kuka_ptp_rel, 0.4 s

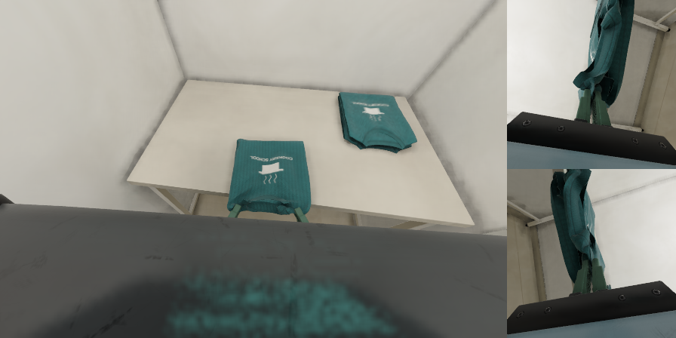R joints -17 21 -23 119 -140 -10 -124, 324 -129 829, 91 41 -7, 8 -1 100, 5. L joints 44 38 -105 116 -73 -74 17, 322 70 828, 92 -38 -7, -7 0 -100, 6. Torso joints 468. Base. Camera 142 5 1373, 53 4 -85, 7 -100 0

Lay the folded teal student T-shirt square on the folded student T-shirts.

R: PTP_REL {A1 -1.13, A2 0.96, A3 -1.11, A4 -0.25, A5 -0.82, A6 -2.69, A7 -0.30}
R: GRIP(0.0)
L: PTP_REL {A1 -0.21, A2 -0.20, A3 -1.74, A4 -0.38, A5 -1.82, A6 -1.72, A7 0.40}
L: GRIP(7.1)
